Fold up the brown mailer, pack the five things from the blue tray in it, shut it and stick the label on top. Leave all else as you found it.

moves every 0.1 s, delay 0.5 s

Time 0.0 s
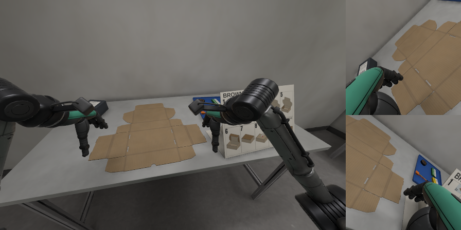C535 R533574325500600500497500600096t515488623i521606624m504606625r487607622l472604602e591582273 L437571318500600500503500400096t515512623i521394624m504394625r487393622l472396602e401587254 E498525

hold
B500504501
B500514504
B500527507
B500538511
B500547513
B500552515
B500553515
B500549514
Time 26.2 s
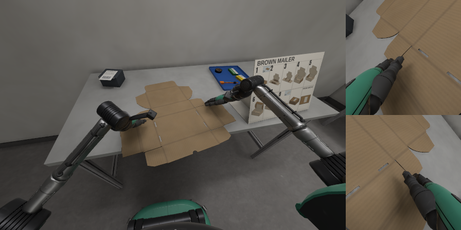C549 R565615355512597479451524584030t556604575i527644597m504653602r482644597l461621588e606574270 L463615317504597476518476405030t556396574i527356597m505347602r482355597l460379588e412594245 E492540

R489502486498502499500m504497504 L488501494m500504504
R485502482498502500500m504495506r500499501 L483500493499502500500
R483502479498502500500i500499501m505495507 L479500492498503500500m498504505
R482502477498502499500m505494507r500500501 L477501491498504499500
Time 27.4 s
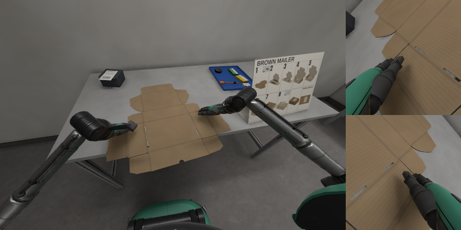C549 R551617338510598480459522588031t556604575i527643597m503656599r482645598l461621588e610576261 L449616309502597477509477403030t556396574i527356597m506346601r482355597l461379588e401590233 E492540

R494503492497500499500m505491509 L492501497
R497503495 L496502498498500500500
Rm504492509l500499501
Rm504491509l499502497
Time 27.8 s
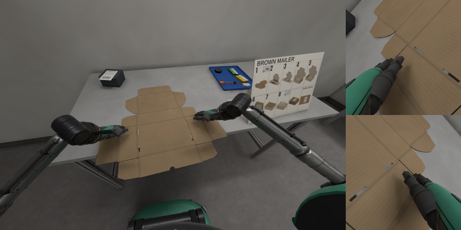C549 R544617330508598480463521591030t556604575i527643597m504655600r482645598l461621588e609578259 L441616306501597477504477403030t556396574i527356597m504346601r482355597l461379588e395586226 E492540

Rm504491509
R499501497m504491509 L498499500
R500488497497498500500m504491509 L497489503499500499500
R501475495498496500500 L495480507500501499500
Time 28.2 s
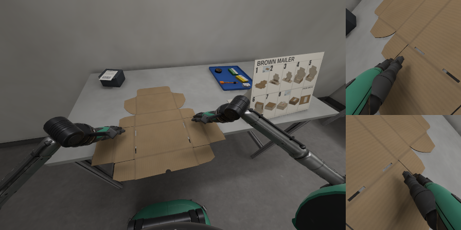C549 R543617328508598480464521591030t556604575i526643597m505654601r482645598l461621588e609579258 L438616305501597477503477403030t556396574i527356597m504347602r482355597l461379588e393584223 E492540

R499479489500490502500m501496504 L491485512503506498500m501500500
R497493481503485505500m497505495 L486498517507511496500m502497497
R496503477504483507500m496508493l500502497e517489475 L484507519509514495500
R495506476505483507500m497507493 L483509520510515495500m501498497
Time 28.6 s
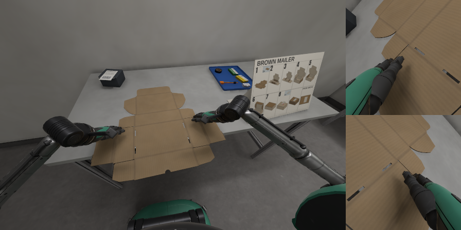C549 R542616327508598480464522591029t556604575i526643597m506652603r482645598l460621588e609579258 L438615305501597477503477403029t556396574i527356597m503348603r482355597l461379588e392584223 E492540

R495509476505483506500 L483510521510514495500
R495510476505483506500m499502497 L483510521510514495500l499498497
R496510477505483507500m499503497 L484511521510514495500
R496509478505483507500 L484512521510514496500
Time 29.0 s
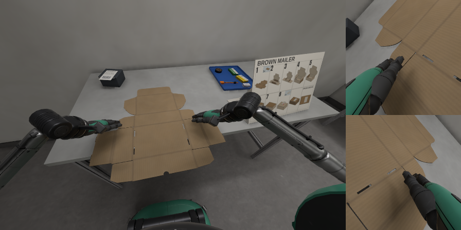C549 R542610322507598484449517584027t556604575i526643597m507648607r482645598l460621588e613574256 L434612311503599483491483402029t556396574i527356597m503348604r482355597l461379588e391581223 E492540

R495509478505483507500 L484511521510514496500
R494510477505483507500m500501498 L484510520510514495500
R495510477505483506500m500500499 L483511520510514495500
R495509477505483506500m500499500e501496484 L483511520510514495500
